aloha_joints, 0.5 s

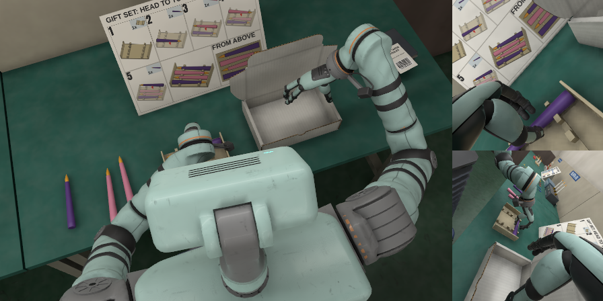R joints 27 46 13 116 135 -135 18, 407 -292 200, 0 0 -100, 35 94 0, 81, tips 13 -10 103, 18 89 104, 3 89 105. L joints 41 10 -46 100 39 -116 97, 469 -12 34, 0 0 -100, -100 -2 0, 21, tips 12 -22 105, 17 -56 106, 3 -56 105. Torso joints 249. Base. Camera -60 24 1065, 42 -9 -90, -32 -95 -5
[0.720, 0.171, -0.810, 1.749, 0.679, -2.018, 1.699, 0.26, 0.012, -0.022, 0.105, 0.017, -0.056, 0.106, 0.003, -0.056, 0.105, 0.476, 0.800, 0.226, 2.031, 2.360, -2.349, 0.320, 1.00, 0.013, -0.010, 0.103, 0.018, 0.089, 0.104, 0.003, 0.089, 0.105, 0.249, 0.000, 0.000, 0.000]

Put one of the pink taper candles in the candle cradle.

[0.723, 0.462, -0.768, 1.993, 0.924, -1.828, 1.344, 0.26, 0.012, -0.022, 0.105, 0.017, -0.056, 0.106, 0.003, -0.055, 0.105, 0.476, 0.799, 0.226, 2.031, 2.359, -2.349, 0.320, 1.00, 0.013, -0.010, 0.103, 0.018, 0.089, 0.104, 0.003, 0.089, 0.105, 0.250, 0.000, 0.000, 0.000]
